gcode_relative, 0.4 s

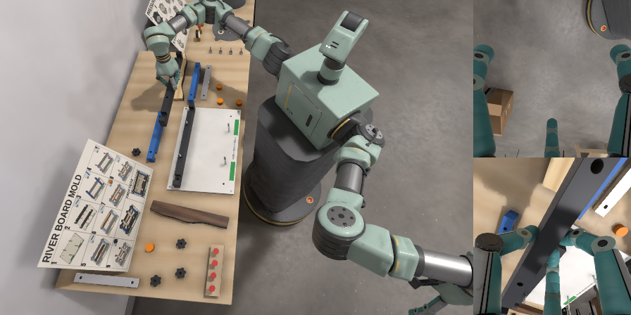R 403 -494 165, 0 0 -100, -80 60 0, 22, tips 0 -27 146, 12 9 144, -13 9 143. L 186 578 313, 0 0 -100, 0 -100 0, 142, tips 0 82 147, 71 -41 147, -71 -41 147. Base. Camera 564 320 1002, -22 -37 -90, -84 54 -1

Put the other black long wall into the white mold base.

T1 G91 G1 X-13.4 Y62.8 Z-1.8 A0.0 B0.0 C0.0 S7.4
T1 M100 (thumb) 0.0 -0.9 0.0
T1 M100 (index) 1.1 1.0 0.3
T2 G91 G1 X0.1 Y0.3 Z-0.2
